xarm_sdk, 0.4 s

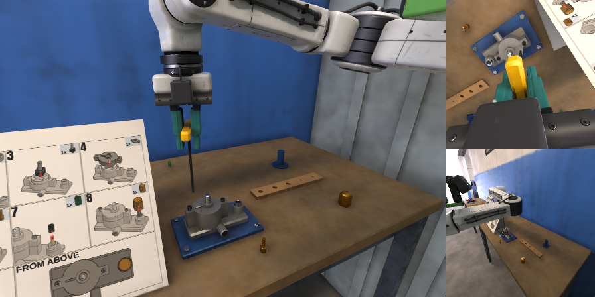R 748 305 224, -1 0 -100, 26 96 -1, 20. Base. Camera 356 364 364, 88 -29 -37, -31 -95 -2
arm.set_servo_cartesian([748.4, 305.1, 223.8, -179.7, -0.3, 164.6])
arm.set_gripper_position(179)
base.move(0.0, 0.0, 0.0)

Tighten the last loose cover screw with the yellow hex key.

arm.set_servo_cartesian([747.1, 310.7, 218.4, -180.2, -0.2, 182.4])
arm.set_gripper_position(1)
